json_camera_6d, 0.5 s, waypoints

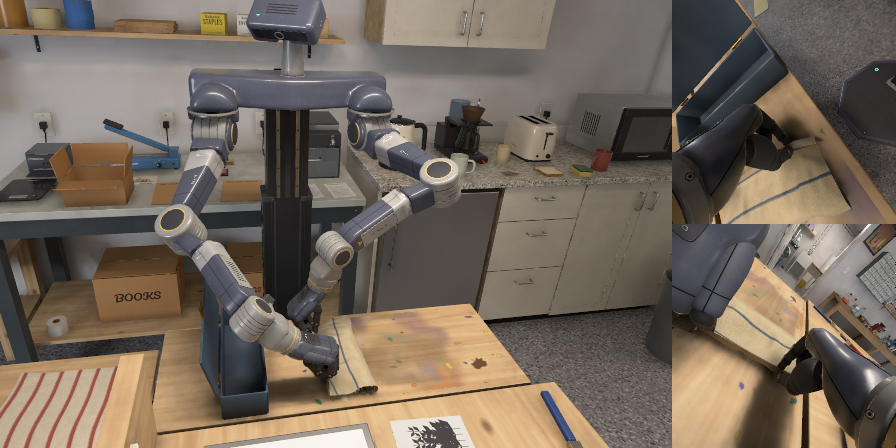R -22 330 1037, 16 87 47, 97 -23 10, 0, tips 16 40 123, 16 54 124, 7 45 63, -10 43 56, -22 41 51. L -60 262 1176, 26 84 48, 95 -32 5, 0, tips 15 -40 123, 16 -54 124, 6 -45 63, -10 -43 56, -22 -42 51. Base. Camera 777, 5 -90 -44
{"right": {"position": [-0.022, 0.330, 1.037], "rotation": [-0.198, -0.438, 0.877, 0.967, -0.231, 0.103], "gripper": 0.000, "thumb": [0.016, 0.040, 0.123], "index": [0.016, 0.054, 0.124], "middle": [0.007, 0.045, 0.063], "ring": [-0.010, 0.043, 0.056], "little": [-0.022, 0.041, 0.051]}, "left": {"position": [-0.060, 0.262, 1.176], "rotation": [-0.197, -0.440, 0.876, 0.946, -0.320, 0.053], "gripper": 0.000, "thumb": [0.015, -0.040, 0.123], "index": [0.016, -0.054, 0.124], "middle": [0.006, -0.045, 0.063], "ring": [-0.010, -0.043, 0.056], "little": [-0.022, -0.042, 0.051]}, "base": [0.000, 0.000, 0.000]}

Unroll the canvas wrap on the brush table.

{"right": {"position": [-0.030, 0.332, 1.037], "rotation": [-0.197, -0.438, 0.877, 0.968, -0.231, 0.103], "gripper": 0.007, "thumb": [0.015, 0.030, 0.124], "index": [0.015, 0.064, 0.126], "middle": [0.006, 0.044, 0.070], "ring": [-0.010, 0.041, 0.061], "little": [-0.021, 0.039, 0.059]}, "left": {"position": [-0.068, 0.264, 1.175], "rotation": [-0.197, -0.440, 0.876, 0.946, -0.320, 0.052], "gripper": 0.007, "thumb": [0.015, -0.030, 0.124], "index": [0.015, -0.064, 0.125], "middle": [0.006, -0.044, 0.071], "ring": [-0.010, -0.040, 0.066], "little": [-0.021, -0.040, 0.057]}, "base": [0.000, 0.000, 0.000]}
